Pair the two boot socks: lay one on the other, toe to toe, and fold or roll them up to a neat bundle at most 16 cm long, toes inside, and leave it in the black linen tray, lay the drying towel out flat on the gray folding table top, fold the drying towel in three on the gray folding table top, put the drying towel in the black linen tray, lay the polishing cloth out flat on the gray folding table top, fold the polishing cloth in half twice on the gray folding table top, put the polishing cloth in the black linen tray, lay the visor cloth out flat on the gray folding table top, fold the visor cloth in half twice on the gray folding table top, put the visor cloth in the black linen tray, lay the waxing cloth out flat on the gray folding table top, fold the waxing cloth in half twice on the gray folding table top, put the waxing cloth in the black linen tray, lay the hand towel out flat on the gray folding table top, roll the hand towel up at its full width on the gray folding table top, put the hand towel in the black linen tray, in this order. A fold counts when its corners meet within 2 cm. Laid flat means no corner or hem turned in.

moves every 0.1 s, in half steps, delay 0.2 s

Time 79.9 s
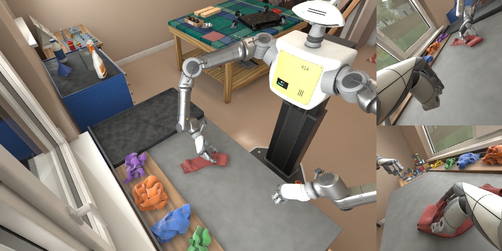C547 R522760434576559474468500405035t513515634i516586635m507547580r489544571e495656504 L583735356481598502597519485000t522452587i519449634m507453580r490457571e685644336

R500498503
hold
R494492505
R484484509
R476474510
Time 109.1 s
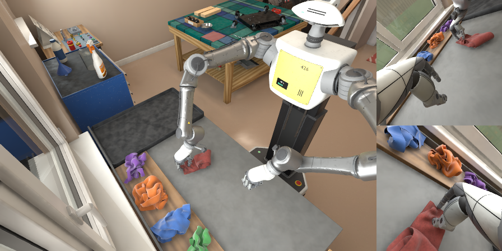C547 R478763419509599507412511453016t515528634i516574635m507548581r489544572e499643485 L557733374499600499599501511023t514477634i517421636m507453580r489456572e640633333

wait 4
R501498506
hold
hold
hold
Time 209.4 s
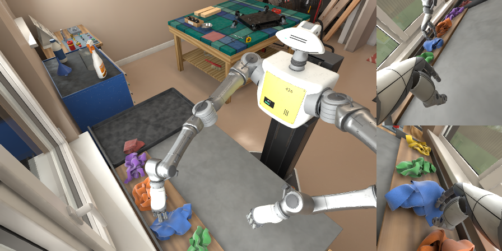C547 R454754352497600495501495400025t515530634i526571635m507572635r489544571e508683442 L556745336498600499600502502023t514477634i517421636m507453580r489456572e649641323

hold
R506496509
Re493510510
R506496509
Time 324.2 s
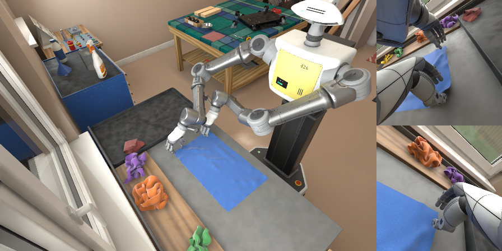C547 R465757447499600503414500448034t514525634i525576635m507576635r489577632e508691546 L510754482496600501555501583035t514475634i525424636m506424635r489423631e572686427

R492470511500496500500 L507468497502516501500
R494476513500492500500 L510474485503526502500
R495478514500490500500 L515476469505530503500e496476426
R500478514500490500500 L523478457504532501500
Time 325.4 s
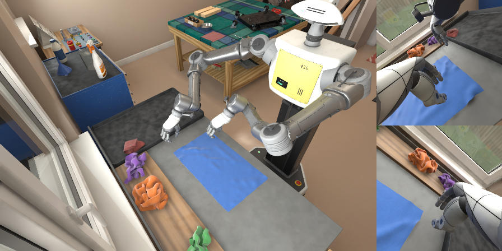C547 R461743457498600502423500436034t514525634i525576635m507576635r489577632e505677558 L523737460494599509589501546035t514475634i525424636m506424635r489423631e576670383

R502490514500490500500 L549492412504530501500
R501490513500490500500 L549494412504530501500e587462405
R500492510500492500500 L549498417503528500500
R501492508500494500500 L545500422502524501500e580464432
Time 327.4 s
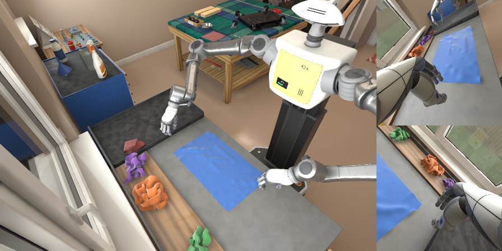C547 R460738467498600502442500419034t514525634i525576635m507576635r489577632e505665567 L579735371498600502594503467035t514475634i525424636m506424635r489423631e665632332

R503500502 L518500471
hold
L502500501
hold
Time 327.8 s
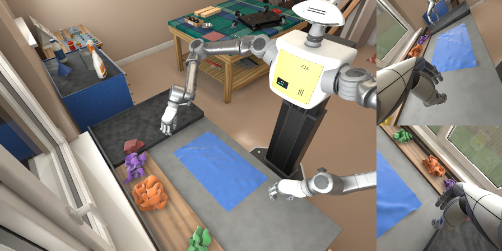C547 R460738467498600502444500417034t514525634i525576635m507576635r489577632e505664568 L587735359497600499592502460035t514475634i525424636m506424635r489423631e671627334

hold
hold
hold
hold
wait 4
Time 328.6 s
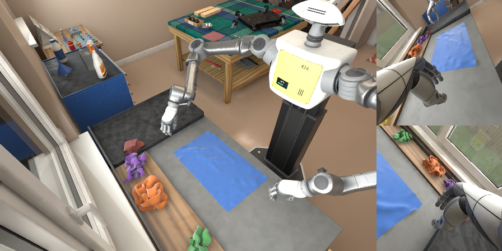C547 R460738467498600502444500417034t514525634i525576635m507576635r489577632e505664568 L587735359498600499592502460035t514475634i525424636m506424635r489423631e671627334

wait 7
R521498491500498500500t500498500i500502500m500502500r500502500 L493498500500502500500t500502500i500498500m500498500r500498500
R545500478500494500500t499496500i500504500m500504500r500504500 L481498499500504500500t499504500i500496500m500496500r500496500
R573500463500488500500e498512489 L470498498500504500500
R591498454500484500500 L464500499502506501500
R597498449500484500500 L461500500502506501500
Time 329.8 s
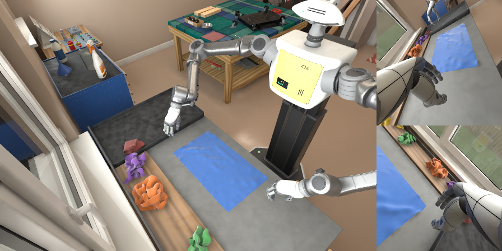C547 R466738464498600502447500415039t514523634i525579635m507579635r489579632e505665567 L584735359498600500591501459040t514477634i525421636m506421635r489420631e668627333

R596500448498484499500 L462500498499506502500
R593498448498482499500 L462500498499506502500
R592498450498482499500 L461502500500508500500
R592500452498484499500 L460502501500508500500
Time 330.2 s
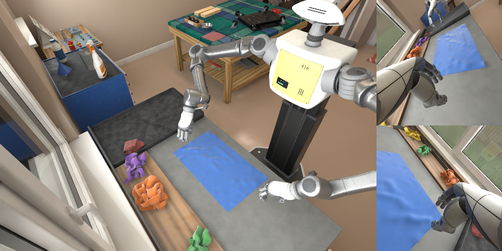C547 R486738453498600501457500410042t514522634i525580635m507580635r489580632e505670564 L575735358498600500589502454042t514479634i525420636m506420635r489419631e660627333

R591502454498484499500e494532459 L463502501499506502500e463514501
R585502455500482500500 L464500502500506503500
R581502454500482500500 L467500501502506501500
R580502456498484499500 L467502501500506500500
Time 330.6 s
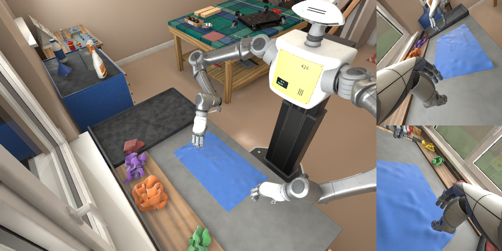C547 R505738443498600500468499405042t514522634i525580635m507580635r489580632e505677557 L567736358497600500586502450042t514479634i525420636m506420635r489419631e651628333

R580504459498484499500 L467502501499506502500
R578502462498484499500 L467502501499508502500
R574502464498482499500 L467502501502508501500
R571504465498482499500 L468502500502506501500
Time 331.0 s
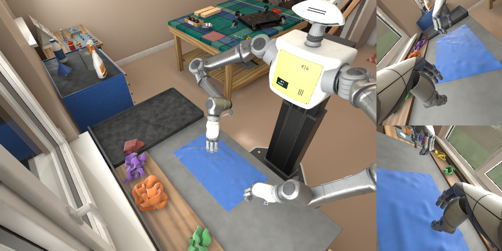C547 R522739434498600499480499402042t514522634i525580635m507580635r489580632e505685547 L560737358497600501584503446042t514479634i525420636m506420635r489419631e644629333

R569504465500484500500e501520447 L470502501500506500500
R567504467499484502500 L472502502499506502500
R567504467497484500500 L472504505499506502500
R565504467498484499500 L474504506500506500500
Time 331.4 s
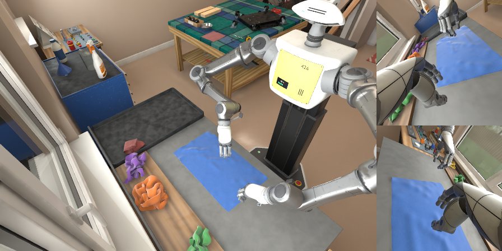C547 R536740426498600499492499400042t514522634i525580635m507580635r489580632e505690536 L553738357497600502581504441042t514479634i525420636m506420635r489419631e636631334

R562504468498482499500 L473502503500508500500
R560504471498482499500 L473504503500508503500
R556504473500484500500 L475506504500506503500
R554504475500484500500 L477504508500506500500
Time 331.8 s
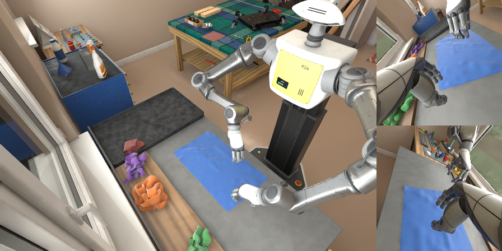C547 R550742419498600497505498400042t514522634i525580635m507580635r489581632e507695525 L547739358497600502578504437042t514479634i525420636m506420635r489419631e630633336

R548506477498484499500e504504459 L478504507500506500500
R531504487
hold
hold
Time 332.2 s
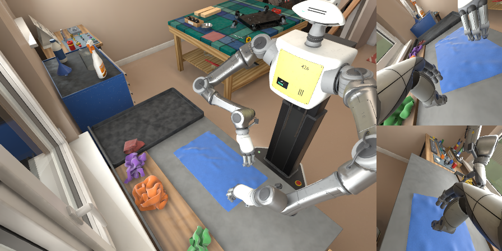C547 R560743414499600497516497401042t514522634i525580635m507580635r489581632e509697516 L542740358496600503575505434042t514479634i525420636m506420635r489419631e624635337

L500498503
hold
L500498503
R499500502 L500498503
R498500503
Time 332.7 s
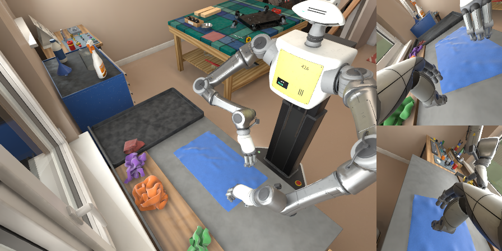C547 R561743414499600497516497401042t514522634i525580635m507580635r489581632e509698515 L542740358496600503575505434042t514479634i525420636m506420635r489419631e624636337

hold
L500498503
hold
L500498503
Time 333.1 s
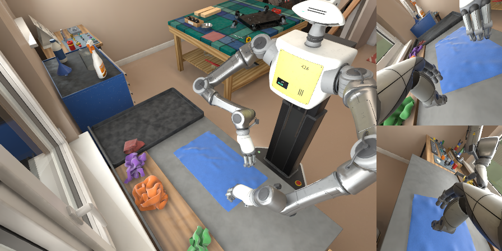C547 R560743414499600497516497401042t514522634i525580635m507580635r489581632e509698515 L541740359496600503575505434042t514479634i525420636m506420635r489419631e624636337

R510500497500496500500 L498500503500502500500
R526502487500490500500 L489502505499504502500
R538506480499484502500 L482506505499506502500
R541508480499482502500 L479508505500506500500
R536508484498484499500 L482508505500506500500
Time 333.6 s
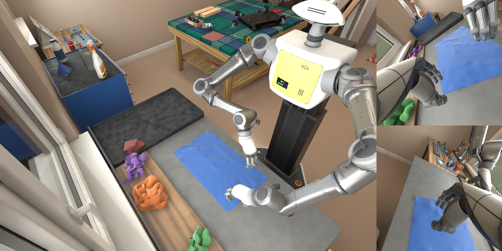C547 R564744412499600497521497402042t514522634i525580635m507580635r489581632e510698513 L540741359495600503573505432042t514479634i525420636m506420635r489419631e623636338

R533508484498484499500 L483506507500508500500
R531508487498484499500 L485506507499508502500
R527506490498484499500 L485506507500506500500
R521506491500484500500 L487508508500506500500
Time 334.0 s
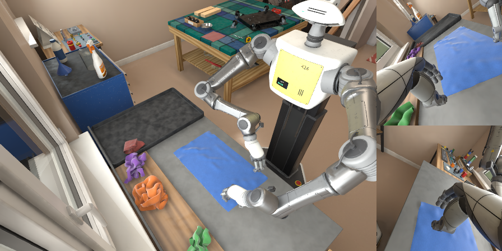C547 R571746408499600496533497406042t514522634i525580635m507580635r489581632e511698506 L536743359496600503570505428042t514479634i525420636m506420635r489419631e618639340

R519508491499484502500 L489506509502506501500
R517508493498484499500 L489508509500506503500
R513508495498484499500 L491506509499508502500
R510508497498484499500 L492508511500508500500
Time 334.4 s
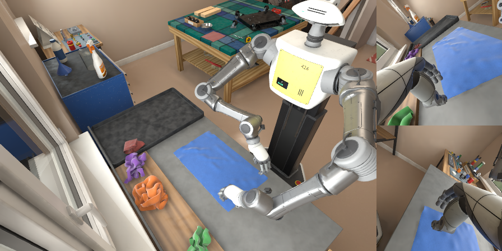C547 R576748406499600496544496410042t514522634i525580635m507580635r489581632e512697501 L533745361495600504566506426042t514479634i525420636m506420635r489419631e614642341

R506508499498484499500 L492506511500506500500
R502508501500486500500 L493508510500504500500
R500510503 L493510510
R502514504500498500500 L495514511500502500500
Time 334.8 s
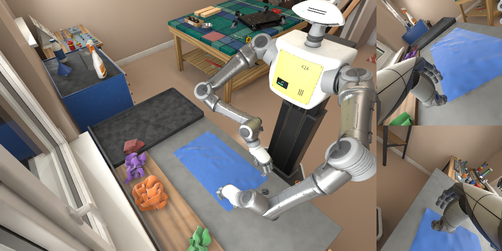C547 R577750405501600495554495416042t514522634i525580635m507580635r489581632e511694498 L531747362495600505562507422042t514479634i525420636m506420635r489419631e611644343

R502518504500498500500 L498516510
R500520503 L498518510499502502500
R502522501 L498520510
R502524501498498499500 L496522509500502500500
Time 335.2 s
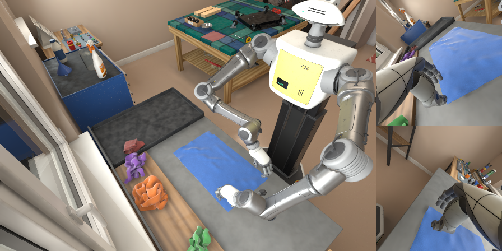C547 R577754405500600495557496418042t514522634i525580635m507580635r489581632e511694497 L530751364495600505561507421042t514479634i525420636m506420635r489419631e609647344

R500526503 L496522509500502500500
R500526503 L496524509
R500526500500498500500e503502495 L496526509500502500500
R502524501 L497522508
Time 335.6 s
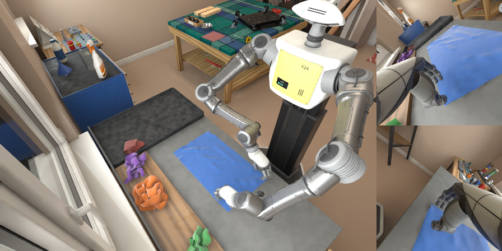C547 R577759405501600495558495419042t514522634i525580635m507580635r489581632e512696498 L529756366495600505560507420042t514479634i525420636m506420635r489419631e608652345

R500518500 L498518506
R500510503 L499510504
hold
L500498503
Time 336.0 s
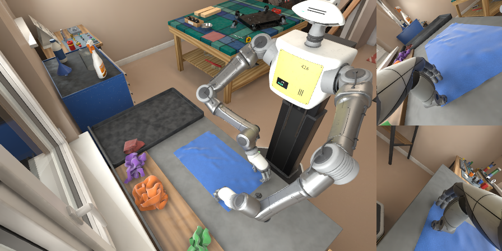C547 R577764404501600495558495419042t514522634i525580635m507580635r489581632e513698498 L528761367495600505559507420042t514479634i525420636m506420635r489419631e606656347

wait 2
R502502501 L502500501
R502504501 L502502501
R500506503 L500504503
L500506503
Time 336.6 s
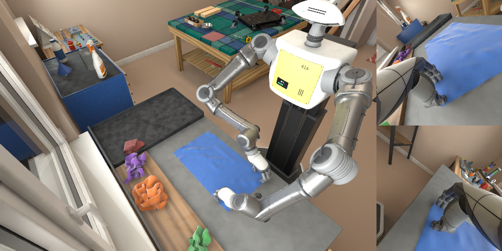C547 R577764404501600495558495419042t514521634i525580635m507580635r489581632e514698498 L528761367495600505560507420042t514478634i525420636m506420635r489419631e606657347

Rt500500501
L502506501
hold
hold
Rt500499500
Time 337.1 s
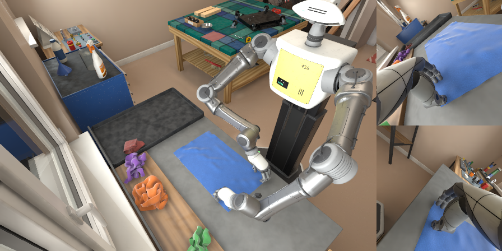C547 R577764404501600495559496419042t514522634i525580635m507580635r489581632e514698497 L528761366495600504560506420042t514478634i525420636m506420635r489419631e606658348

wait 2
R500506503500500500500 L500506503500502500500
R502506501502500501500 L500506503498502499500
R502506501502500501500 L500504503498500499500
R500504503
R500504503500500500500 L503504502t500501501
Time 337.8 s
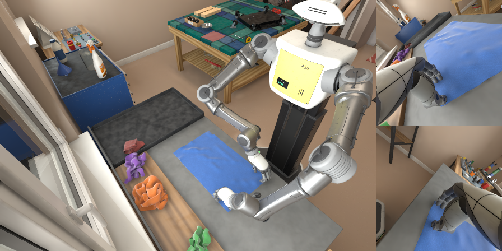C547 R577764404500600496559497419042t514521634i525580635m507580635r489581632e514698497 L527762367496600503559505420042t514478634i525420636m506420635r489419631e605657348

Rt500499500 L503504502500502500500
R500506503
hold
Lt500501500
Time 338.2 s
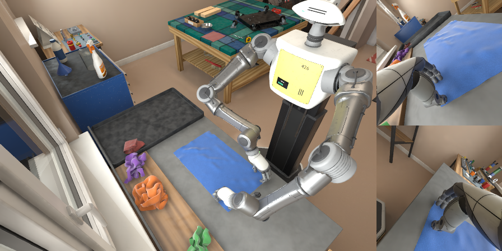C547 R577764404499600497559498419042t514521634i525580635m507580635r489581632e514697496 L527761367497600502559504420042t514478634i525420636m506420635r489419631e605657348

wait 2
R500504503500500500500 L502506501500500500500
R500506503502500501500 L503506502498500499500
R502506501502500501500
hold
Rt500499501 Lt500501500
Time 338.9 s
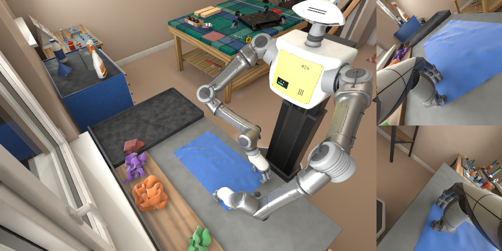C547 R577764404498600498559499419042t514522634i525580635m507580635r489581632e514697496 L527762367497600501559503420042t514478634i525420636m506420635r489419631e604656349

hold
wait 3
R500506503502500501500t500499500 L502506501498500499500t500501500m500500501
R500506503503500502500
hold
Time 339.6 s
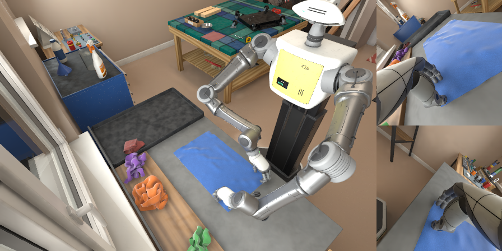C547 R577764404498600498559500419042t514521635i525580635m507580635r489581632e514697495 L527762367497600501559503420042t514479634i525420636m506420635r489419631e604656349

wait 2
Rm500501501 Lm500499501
hold
Ri501501501 Li500499500m500498501
hold
Rt500500499
Rt500502499i500498500m500499500r500498500 Lt500499500i500501500m500501500r500502500
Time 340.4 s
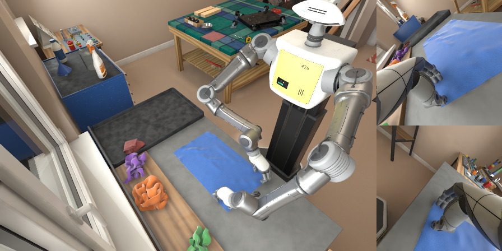C547 R577764404497600499559501419042t514521634i525580636m507580635r489581632e514697494 L527762367497600501559502420043t514479634i525420635m506420635r489419631e604656349

Rt501505500i500495500m500495500r500494500 Lt501495500i500505500m500505500r500505500
Ri500494500
Ri500494500m500495500r500494500 Li500505500m500505500r500505500
Rt501504500i500494500m500495500r500494500 Lt501496500i500505500m500505500r500505500
Rt501505500i500494500m500495500r500494500 Lt501496500i500505500m500505500r500505500
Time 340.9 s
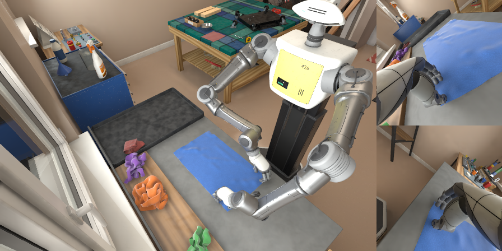C547 R578764404497600499559500419035t514525634i525576636m507576635r489575632e514697494 L527762367497600501559502420036t514476634i525424635m506425635r489424631e604656349

Ri500494500m500495500r500494500 Lt501496500i500505500m500505500r500505500
Rt501505500i500493500m500495500r500494500 Lt501495500i500505500m500505500r500505500
Rt501505500i500493500m500495500r500494500 Lt501495500i500505500m500505500r500505500
Rt501505500i500493500m500495500r500494500 Lt501495500i500505500m500505500r500505500
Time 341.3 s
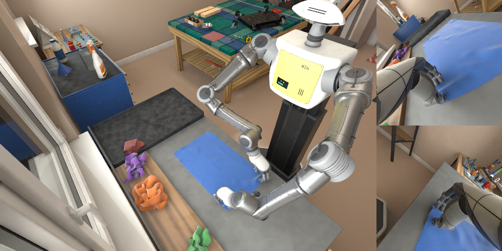C547 R578764404497600499559500419025t515529634i525570636m507570635r489568632e514697494 L527762367497600501559502420028t515473634i525429635m506430635r489430631e604656349

Rt501505500i500493500m500495500r500494500 Lt501495500i500505500m500505500r500505500
Rt501505500i500493499m500495500r500494500 Lt501495500i500505500m500505500r500505500
Rt501505500i500493499m500495500r500494500 Lt501495500i500505500m500505500r500505500
R498506503502500501500t501505500i500494500m500495500r500494500 Lt501495500i500505500m500505500r500505500
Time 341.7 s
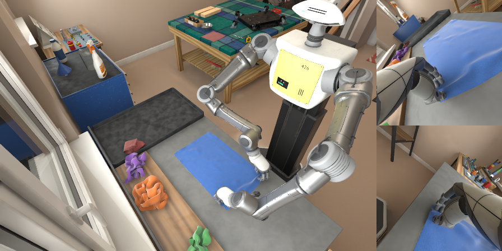C547 R578764404497600499559501419012t516535634i525562636m507564636r489560632e514697494 L527762367498600501559502420017t515469634i525435636m507436635r489436631e604656349

Rt501506500i500495500m500495500r500494500 Lt501495500i500506500m500505500r500505500
Rt501506500i500494499m500495500 L504506501t501494500i500506500m500505500r500505500
Rt501507500m500494500 Lt501494500i500506500m500505500r500505500
Rt500502499m500494500 Lt501493500i500506499m500506500r500505500
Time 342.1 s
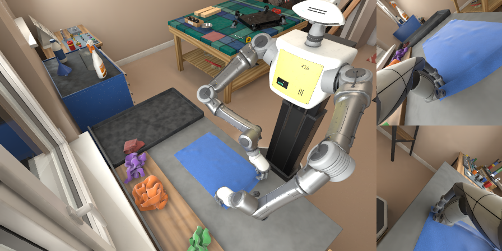C547 R577764404497600500559501419002t516538635i525555636m507558636r489553632e514696494 L527762367498600501559502420007t516464635i525441636m507441635r489442631e604656349

Rt501507498i499497499m500498499 Lt501497499i500506498m500506499r500504500
Rt502513496i498494498m499497498 Lt501491497i499505498m500503498
Rt502517495i498493497m499496497 L504508501t502486496i498507498m499505498
Rt502516495 Lt502483496i498508498m499505498
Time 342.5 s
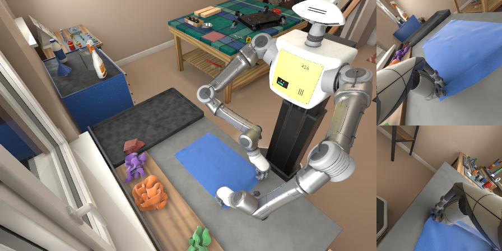C547 R577764404497600500559501419000t516538635i526554635m507555636r489551632e514696494 L527761367497600501559502420003t516464636i526445636m507444637r489448632e604656349

Rt502516495m500496498 Lt502483496
Rt502516495 Lt502484495
Rt502520493i497490496m500494497 Lt502479493i497510496m500506497
Rt503526491i496487495m499492497 Lt503473490i496513494m500507496
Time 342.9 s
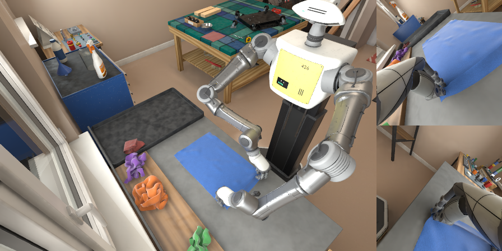C547 R577764405497600500559502419000t517539635i526553635m506555636r489551632e514696494 L527761367498600501559502420000t516462635i526447636m506445636r489449631e604656349

Rt503527490m499492496 Lt503473490
Rt503527490 Lt503473490
Rt503527490 Lt503474490
Rt503527490 Lt503475490
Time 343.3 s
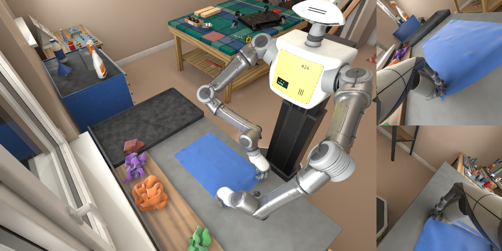C547 R577764405497600500559502419000t517540635i527552635m506555636r489551632e514696494 L527761367498600501560502420000t517461635i527449635m507446635r489449631e604656349

Rt503527490 Lt503475490
R499504502t503527490 L503506502t503475491m499507497
R500498503498500499500t503527490 L502498504498500499500t503475491
R499488504497500498500t503526490 L501488506496500499500t503475491
R495476507493500495500t503526490 L499476509493498500500t503476490
R495468511492500494500t503526490 L498464510490498500500t503476490m499508496
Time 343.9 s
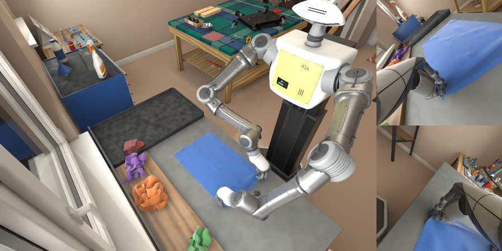C547 R577764405497600499559501419000t517541635i527552635m506555636r489551632e514696494 L527761367498600500560501420000t517459635i528448635m507446636r489449631e603655349

R494466513492500494500t503526490 L495460514488498499500t503476490
R491466513492500494500t503526490 L496464517488498499500t503476490
R490468515492500494500t503526490 L492468519491498499500t503476490
R487470518492500494500t503526490 L489470519491498499500t503476490
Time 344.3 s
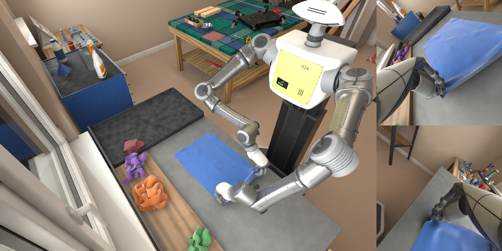C547 R576757406501600494559494419000t517541635i527552635m506555636r489551632e511695499 L526754369498600492561495421000t517458635i528448635m507446636r489449631e602647348

R487472522493500495500t503526490 L485470521488498499500t503476491
R486474524493500495500t503526490 L486472524488500499500t503476491
R488478524493500495500t503526490 L488478524491500499500t503476490
R491486520t503526490 L490484518t503476490
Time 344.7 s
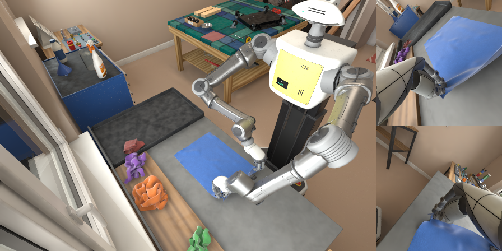C547 R573751409505599488558488420000t517541635i527552635m506555636r489551632e508693506 L523749372499599485562489422000t517458635i528448635m507446636r489449631e599638351

R495492511498500499500t503526490 L495492511497498500500t503476490
Rt503526490 Lt503476490
Rt503526490 Lt503476490
Rt503526490 Lt503476490
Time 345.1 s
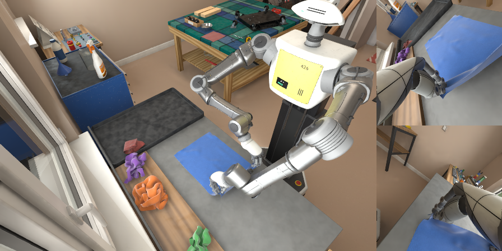C547 R571749412507599486558484420000t517541635i527552635m506555636r489551632e506691511 L521746375500598481563486423000t517458635i528448635m507446636r489449631e595633354

Rt503526490 Lt503476490
Rt503526490 Lt503476490
Rt503526490 Lt503476490
R503500502t503526490 Lt503476490
Rt503526490 Lt503476490
Rt503526490 Lt503476490
Rt503526490 Lt503476490
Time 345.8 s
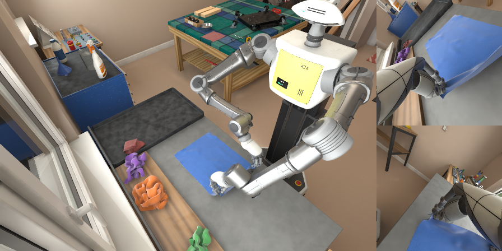C547 R571749412507599486558484420000t517542635i527552635m506555636r489551632e506691511 L521746375500598481563486423000t517458635i528448635m507446636r489449631e595633354

Rt503526490 Lt503476490
Rt503526490 Lt503476490
Rt503526490 Lt503476490
Rt503526490 Lt503476490
Rt503526490 Lt503476490
Rt503526490 Lt503476490
Rt503526490 L500496503t503476490
R497494508498500499500t503526490 L497494508498500499500t503476490
R491490513497500498500t503526490i494488495 L491490516496500499500t503476490
R484488523493500495500t503526490 L486488524491500499500t503476490
R481486531493500495500t503525489i495487494m500492496 L483488532488500499500t503476490
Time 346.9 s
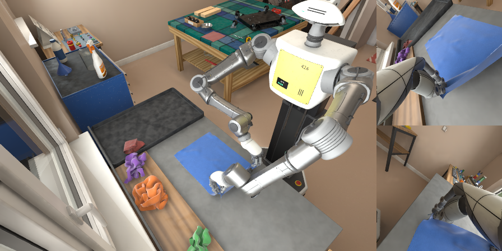C547 R571748413507599485558484420000t517542635i527552635m506555636r489551632e505691512 L521745376500598481562485423000t517458635i528448635m507446636r489449631e594632355

R480488532493500495500t503525490 L479488534488498499500t503476490
R479492529492500494500t503525490 L479492534491498499500t503476490
R479498529493500493500t503525490i499484493 L480496532491498499500t503476490
R480500532495500494500t503525490 L480500532488500499500t503476490
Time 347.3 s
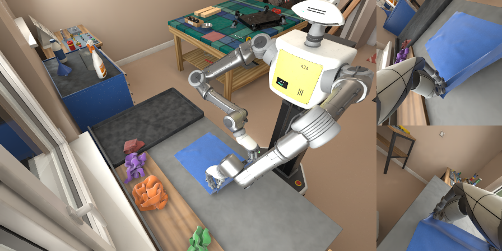C547 R566746418511597480557478421000t517542635i523555636m506554635r489551632e503688520 L516743382501596474563479425000t517458635i528448635m507446636r489449631e588628362

R479502534493500495500t503525490 L479504534488500499500t503476490
R479504534492500494500t503525490i493489495 L479504534488500499500t503476491
R480510532492500494500t503525490 L480506532488500499500t503476491
R479512529493500495500t503525490i494488495 L480508532488500499500t503476490e468512549
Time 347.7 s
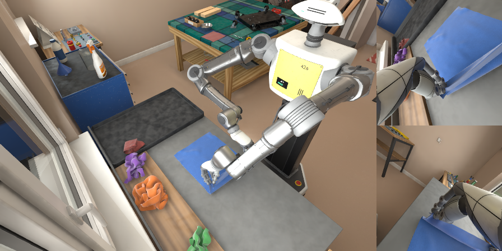C547 R562746425515596475556471423000t517542635i529551635m506554635r489551632e502685530 L511744388503594467563472427000t517458635i528448635m507446636r489449631e580625372

R479516529493500495500t503524490 L482514529488498499500t503476490i493512495e474524540
R482522529492500494500t503525490 L483520525488498499500t503476490e476532537
R487526525492500494500t503525490 L487526522488500499500t503476490i494513494e477536535
R489528519492500494500t503525490 L489526519487500498500t503476491i496515494
